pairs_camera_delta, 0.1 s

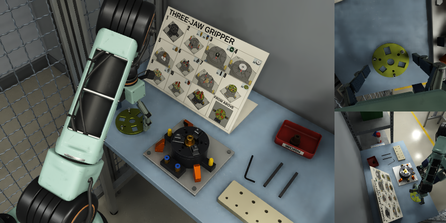R -124 23 1123, -1 68 74, 74 50 -45, 134. Base. Camera 867, 1 -67 -74

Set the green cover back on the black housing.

position x=+0 y=+4 z=+3 rotation rx=+0.1 ry=+0.0 rz=+0.0 | base forward=+0 left=+0 turn_left=+0.0
